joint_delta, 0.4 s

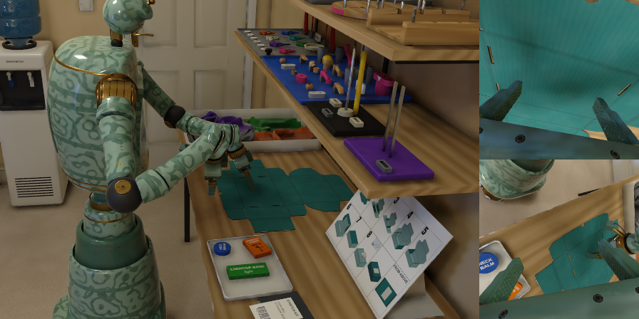R joints 2 58 7 130 126 -106 75, 337 -267 964, 5 57 -82, 8 81 58, 110. L joints 45 1 -58 77 44 -102 88, 527 -3 794, 40 1 -92, -3 100 0, 104. Torso joints 332. Base. Camera 117 -1636 1689, 20 88 -43, 98 -20 4

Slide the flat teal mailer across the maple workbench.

L556462495337480622423486 B500500500
